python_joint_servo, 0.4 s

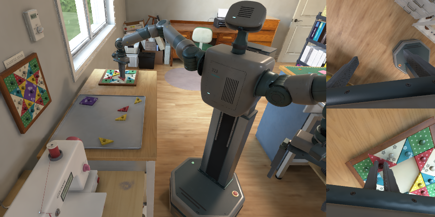R joints 67 119 -93 83 -75 68 -50, 135 -854 908, 0 0 -100, 20 -98 0, 14. L joints -14 119 20 120 117 -80 36, 440 434 1119, 0 0 -100, 0 -100 0, 128. Torso joints 701. Base. Camera 954 390 1594, -60 -57 -56, -71 70 5
right.servo_j([1.162, 2.071, -1.623, 1.452, -1.315, 1.191, -0.871])
right.gripper.move(0.014)
left.servo_j([-0.240, 2.079, 0.355, 2.090, 2.042, -1.397, 0.631])
left.gripper.move(0.128)
torso.move(0.701)
base.move(0.000, 0.000, 0.000)

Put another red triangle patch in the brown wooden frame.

right.servo_j([1.179, 2.078, -1.664, 1.415, -1.308, 1.173, -0.982])
right.gripper.move(0.007)
